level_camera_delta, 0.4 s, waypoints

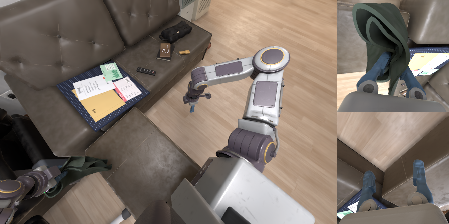R 126 610 284, 1 100 0, 30 0 -95, 72. L -404 473 -58, -15 97 19, -60 -24 77, 7. Base. Camera 794, 0 93 36, 100 0 0

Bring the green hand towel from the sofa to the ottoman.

R499500500 L499500500499500500497 B380493500
